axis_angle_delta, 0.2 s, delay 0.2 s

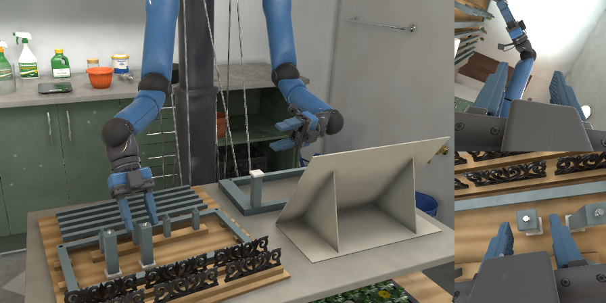R 571 -517 965, 61 -1 -79, -3 -100 0, 48. L 530 -95 1088, 10 -99 -1, 27 2 96, 55. Base. Camera 1412 -826 1492, -78 50 -37, 53 85 2

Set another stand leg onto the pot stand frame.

right position: 0.9 0.2 -1.3; rotation: -0.28 -0.59 -0.76 1.0
left position: 0.0 0.0 0.0; rotation: 0.21 -0.91 -0.36 0.1
base: 0.0 0.0 0.0
